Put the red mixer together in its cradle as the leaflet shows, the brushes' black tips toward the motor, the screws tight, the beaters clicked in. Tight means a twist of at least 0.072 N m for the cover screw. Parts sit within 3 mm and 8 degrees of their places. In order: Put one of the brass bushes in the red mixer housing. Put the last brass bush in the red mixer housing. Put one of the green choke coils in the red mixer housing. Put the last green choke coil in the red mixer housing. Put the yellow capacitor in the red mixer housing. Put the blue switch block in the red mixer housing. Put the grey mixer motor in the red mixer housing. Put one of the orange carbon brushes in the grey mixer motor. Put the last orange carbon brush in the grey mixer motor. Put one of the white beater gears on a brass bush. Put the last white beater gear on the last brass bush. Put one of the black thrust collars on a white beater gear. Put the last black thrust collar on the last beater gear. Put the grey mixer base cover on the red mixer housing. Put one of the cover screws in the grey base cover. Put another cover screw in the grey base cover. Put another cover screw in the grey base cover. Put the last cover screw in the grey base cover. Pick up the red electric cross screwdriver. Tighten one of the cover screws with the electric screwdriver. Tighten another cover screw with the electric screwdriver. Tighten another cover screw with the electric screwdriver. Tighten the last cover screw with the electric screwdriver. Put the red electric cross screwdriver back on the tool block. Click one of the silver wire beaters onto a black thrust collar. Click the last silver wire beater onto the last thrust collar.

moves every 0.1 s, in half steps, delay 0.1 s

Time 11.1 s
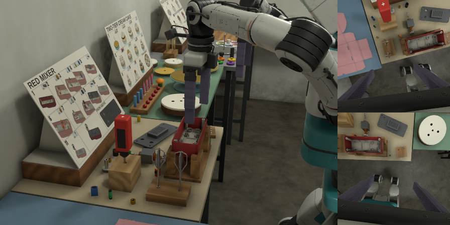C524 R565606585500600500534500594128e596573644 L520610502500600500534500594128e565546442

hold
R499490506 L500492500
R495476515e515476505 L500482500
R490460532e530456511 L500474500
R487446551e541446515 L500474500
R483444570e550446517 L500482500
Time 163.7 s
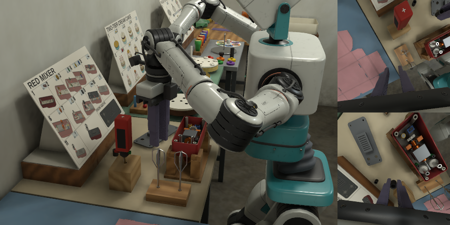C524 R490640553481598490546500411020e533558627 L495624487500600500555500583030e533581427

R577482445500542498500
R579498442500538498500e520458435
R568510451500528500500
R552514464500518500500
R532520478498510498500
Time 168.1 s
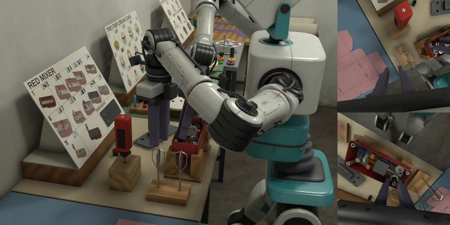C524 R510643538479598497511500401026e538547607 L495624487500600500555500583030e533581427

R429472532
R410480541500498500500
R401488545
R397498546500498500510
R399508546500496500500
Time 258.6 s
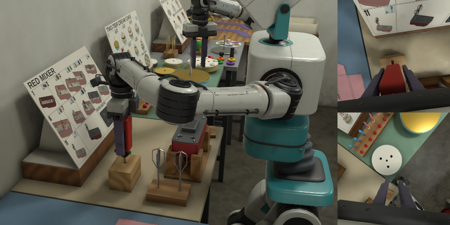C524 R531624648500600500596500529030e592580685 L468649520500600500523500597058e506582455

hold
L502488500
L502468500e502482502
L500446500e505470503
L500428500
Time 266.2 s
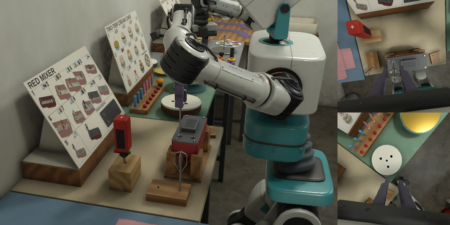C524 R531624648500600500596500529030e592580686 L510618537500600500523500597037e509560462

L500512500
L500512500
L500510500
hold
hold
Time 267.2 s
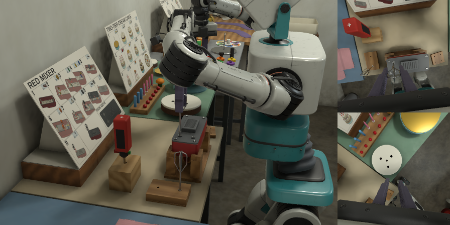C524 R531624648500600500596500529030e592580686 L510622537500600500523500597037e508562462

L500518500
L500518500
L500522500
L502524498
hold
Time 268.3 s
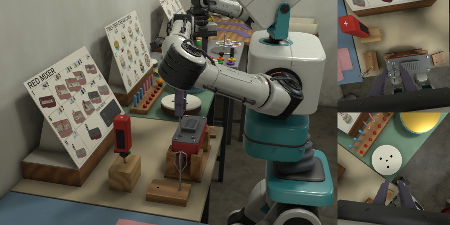C524 R531624648500600500596500529030e592580686 L510625537500600500523500597037e508564462

hold
hold
L500500500
L500502500500500500514
L500502500500500500509
hold
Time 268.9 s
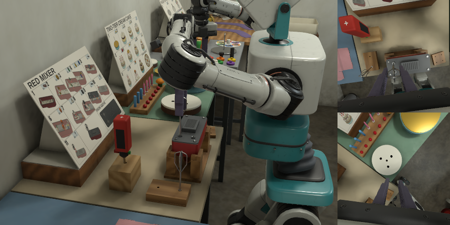C524 R531624648500600500596500529030e592580685 L511625537500600500523500597037e508564462

hold
L500496500
L500478500
L500458500
L500448500e513474504
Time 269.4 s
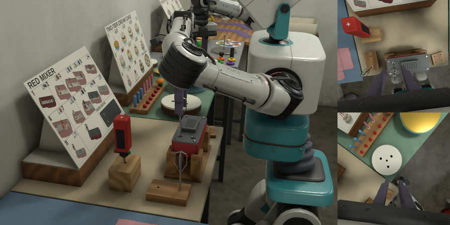C524 R531624648500600500596500529030e592580686 L511620537500600500523500597046e509562462

L500446500e513472504
L501446496
L501448486
L499456462
L498466437500500500504
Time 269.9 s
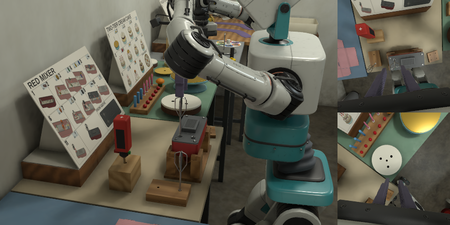C524 R531624648500600500596500529030e592580686 L511607534500600500523500597046e511557462

L500482414
L500496402500500500508
L498520405e542540421
L498544415498500500508
L499568429
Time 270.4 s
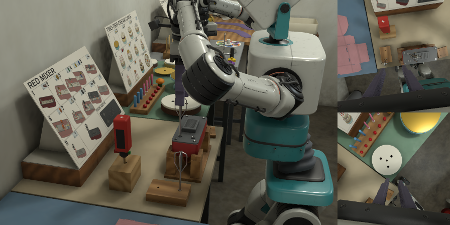C524 R531624648500600500596500529030e592580686 L510607511500600501522499597056e521564443

L500586445
L499596464
L500594480
L500574492
L502550498
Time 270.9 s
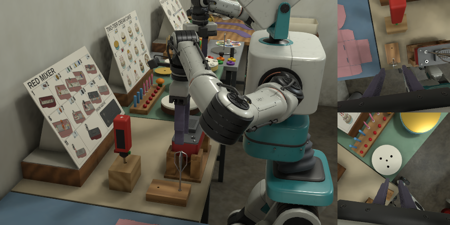C524 R531624648500600500596500529030e592580686 L511630500500600500523500597056e529579430

L500526500
hold
hold
hold
L500512500
L498526500
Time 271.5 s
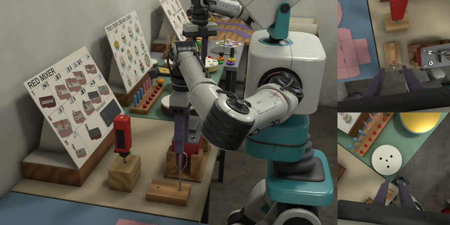C524 R531624648500600500596500529030e592580686 L510635500500600500523500597056e530582428

L498540500
L500550500
L500554500
L500550500e504508497
L500536500
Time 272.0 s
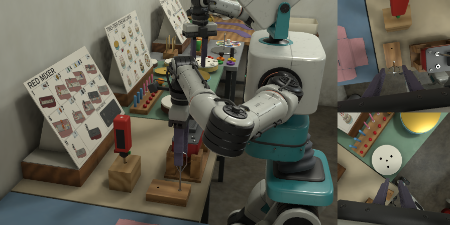C524 R531624648500600500596500529030e592580686 L510648500500600500522500597056e530586428

L500520500
L500510500
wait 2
L500500500500500500460
L500500500500500500460
L500500500500500500460
hold
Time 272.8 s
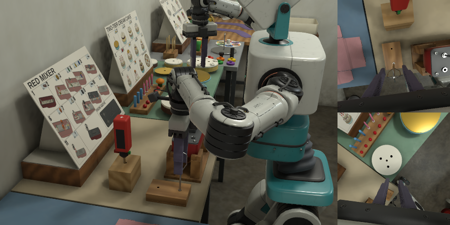C524 R531624648500600500596500529030e592580686 L510652500500600500523500597056e530586427

hold
L500500500500500500462
hold
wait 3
L500482500
L500462500
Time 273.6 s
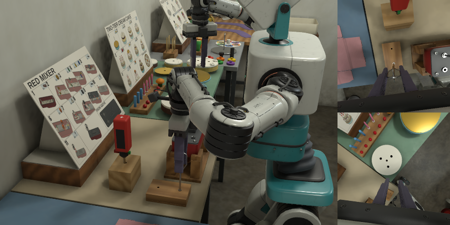C524 R531624648500600500596500529030e592580686 L510652500500600500523500597037e530586427

L500444500
L500432502
L501414508
L505402513
L509398525500502498500e477446531
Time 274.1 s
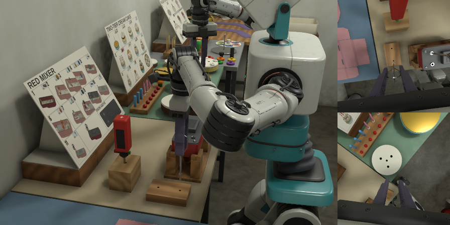C524 R531624648500600500596500529030e592580686 L510635501499600500523500597037e529581429

L511402537
L516416550
L520434563
L523458577
L524478585
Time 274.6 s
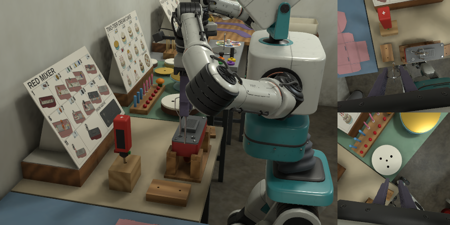C524 R531624648500600500596500529030e592580685 L514610514500600500523500597037e519563445

L526496585e471458573
L525508577e478464567
L517518556
L509526535502502500500
L505534515
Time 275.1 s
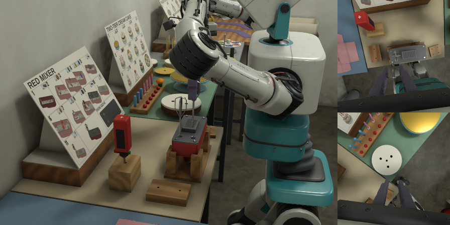C524 R531624648500600500596500529030e592580685 L520610532500600499523501597037e514556459

L503534504
L500522500
hold
hold
hold
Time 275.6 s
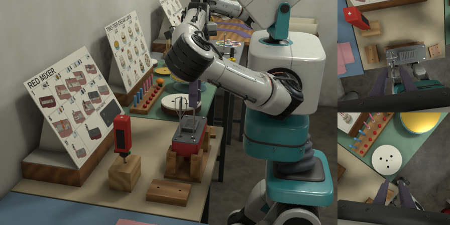C524 R531624648500600500596500529030e592580686 L521617534500600500524500597037e512558460

L500502500
L500506500500498500500
L500508500
L500510500
L500510500
L500512500
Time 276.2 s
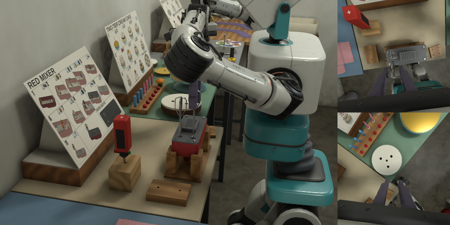C524 R531624648500600500596500529030e592580686 L521619534500600500523500597037e511559460

L500512500
L500510500
L500506500
hold
hold
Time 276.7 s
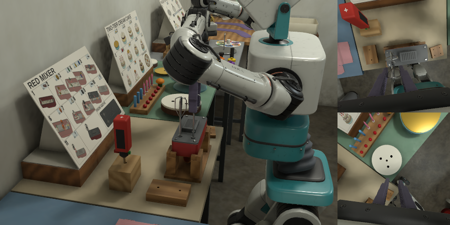C524 R531624648500600500596500529030e592580686 L521621534500600500523500597037e511560460

hold
L500506500
L500512500
L500516500
L500520500
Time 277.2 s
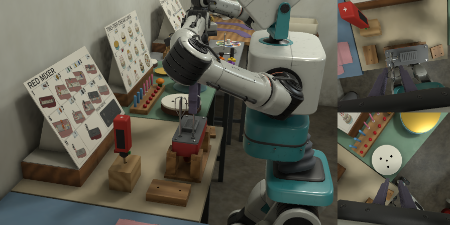C524 R531624648500600500596500529030e592580686 L521622534500600500523500597037e510560460

L500520500
L502518500
L502520500
L500522498
hold
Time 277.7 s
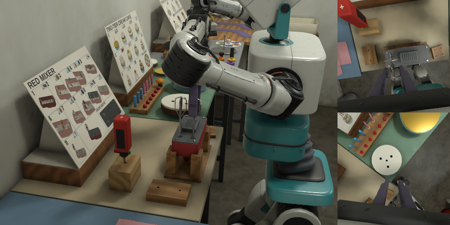C524 R531624648500600500596500529030e592580686 L521625534500600500523500597038e510562460

hold
L502504498
L502496498
L502494498
hold
hold
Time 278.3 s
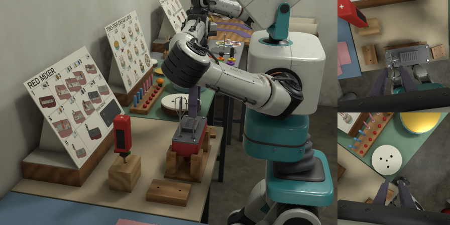C524 R531624648500600500596500529030e592580686 L521625534500600500523499597037e510562460

hold
L500500500498500500500
L500502500498500500514
L500502500498500500509
hold
hold
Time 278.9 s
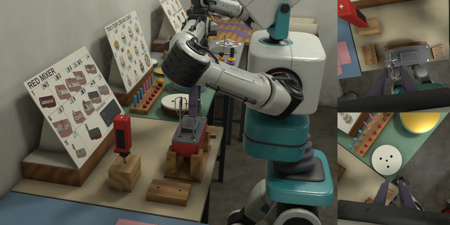C524 R531624648500600500596500529030e592580686 L521625534500600500523500597037e510561460

hold
hold
L500496500
L500478500
L500458500e512480498
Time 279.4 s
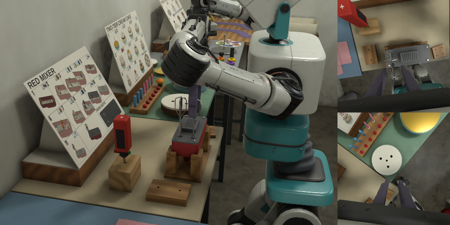C524 R531624648500600500596500529030e592580686 L521624534500600499523501597046e510561460

L500446500e516474499
L498442498
L497446494
L491450483
L476460458
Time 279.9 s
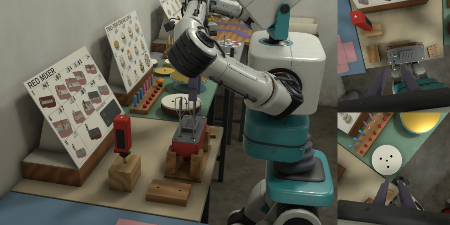C524 R531624648500600500596500529030e592580685 L520610533500600499523501597046e513556460

L463468432
L453480411
L445488401500500500500e533540427
L442502397e541538427
L444514397e546536432
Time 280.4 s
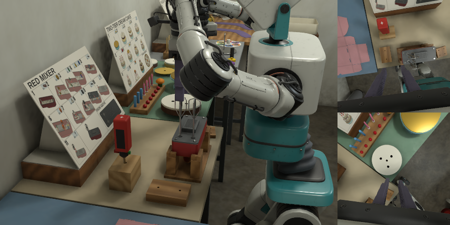C524 R531624648500600500596500529030e592580685 L507603509501600501523499597046e522565441

L445532403e542544441
L451548412e535550451
L461564432
L473572452
L485566472
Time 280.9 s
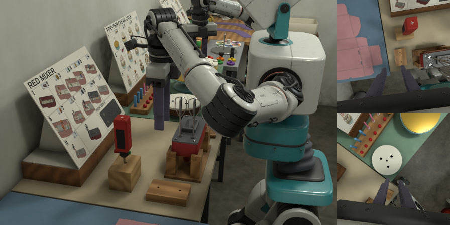C524 R531624648500600500596500529030e592580686 L496617488501600500523499597046e531577428

L494550489
L497526496
L498508500
hold
hold
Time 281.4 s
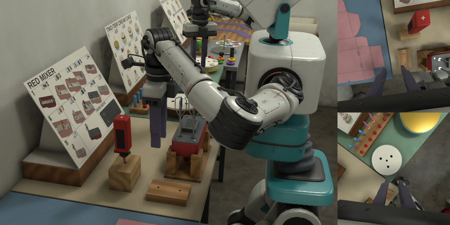C524 R531624648500600500596500529030e592580686 L495624487500600500523500597046e533580427

hold
hold
hold
hold
hold
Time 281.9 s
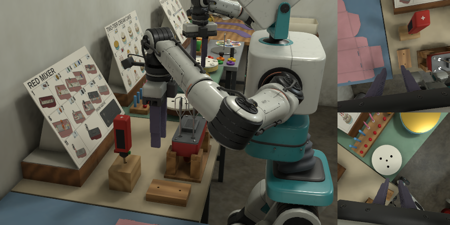C524 R531624648500600500596500529030e592580686 L495624487500600500523500597046e533580427

done
